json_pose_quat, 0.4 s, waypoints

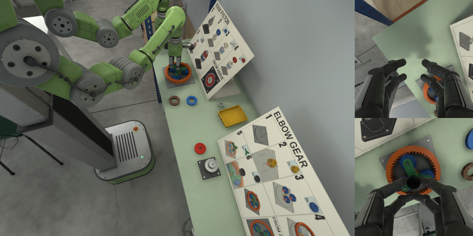R 495 102 77, 0 0 -100, -43 -90 0, 22, tips 19 -19 146, 18 19 146, -18 6 142, -18 -7 142. L 488 272 96, 0 0 -100, 82 -57 0, 32, tips 18 24 147, 18 -24 147, -18 -24 147, -18 23 147. Base. Camera 288 -533 727, 16 44 -88, 95 -32 1
{"right": {"position": [0.495, 0.102, 0.077], "rotation": [0.001, 0.976, -0.218, 0.001], "gripper": 0.022, "thumb": [0.019, -0.019, 0.146], "index": [0.018, 0.019, 0.146], "middle": [-0.018, 0.006, 0.142], "ring": [-0.018, -0.007, 0.142]}, "left": {"position": [0.488, 0.272, 0.096], "rotation": [0.001, 0.885, 0.466, -0.001], "gripper": 0.032, "thumb": [0.018, 0.024, 0.147], "index": [0.018, -0.024, 0.147], "middle": [-0.018, -0.024, 0.147], "ring": [-0.018, 0.023, 0.147]}, "base": [0.000, 0.000, 0.000]}

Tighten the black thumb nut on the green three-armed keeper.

{"right": {"position": [0.506, 0.112, 0.077], "rotation": [0.003, 0.776, -0.630, 0.000], "gripper": 0.008, "thumb": [0.019, -0.006, 0.141], "index": [0.018, -0.001, 0.139], "middle": [-0.018, 0.000, 0.139], "ring": [-0.018, -0.001, 0.139]}, "left": {"position": [0.488, 0.271, 0.097], "middle": [-0.018, -0.023, 0.147]}}
